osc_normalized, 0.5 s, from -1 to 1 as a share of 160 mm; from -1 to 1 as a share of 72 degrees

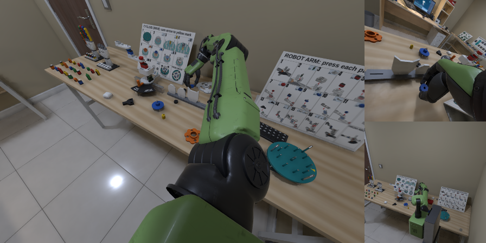R 374 -625 63, -4 4 -100, 60 80 1, 18, tips 15 28 124, 24 60 126, 6 62 125, -10 42 56. Base. Head -58 50. Camera 91 -66 475, 34 -54 -77, -85 -53 0

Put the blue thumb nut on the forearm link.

[-0.004, 0.009, 0.360, 0.014, 0.016, 0.006, 0.94, 0.005, 0.015, -0.006, 0.000, 0.000, 0.000, 0.001, -0.006, -0.005, 0.000, 0.007, -0.006, 0.000, 0.000, 0.000, 0.000, 0.000]
